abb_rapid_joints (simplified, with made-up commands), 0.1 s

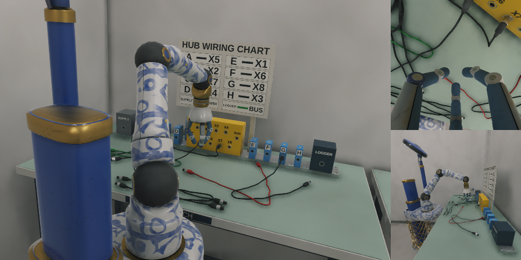R joints -50 33 -43 87 24 64 80, 543 180 112, 8 1 -100, 22 -98 0, 28, tips 0 -22 147, 19 11 146, -19 11 147. Torso joints 472. Base. Camera -480 -447 545, 80 51 -31, 55 -83 6
MoveAbsJ [-50.4,33.3,-43.1,87.4,24.4,64.2,80.4], v10, fine, tool0;
g_MoveTo 28.0;
Set_thumb [0.0,-22.1,146.5];
Set_index [18.9,11.0,146.5];
Set_middle [-19.1,11.1,146.6];
Set_torso [471.8];
Set_base [0.0,0.0,0.0];

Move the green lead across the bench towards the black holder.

MoveAbsJ [-55.2,35.1,-42.9,88.7,25.7,63.3,84.0], v400, fine, tool0;
g_MoveTo 29.0;
Set_thumb [0.0,-22.4,147.3];
Set_index [19.2,10.9,146.3];
Set_middle [-19.4,11.2,146.7];
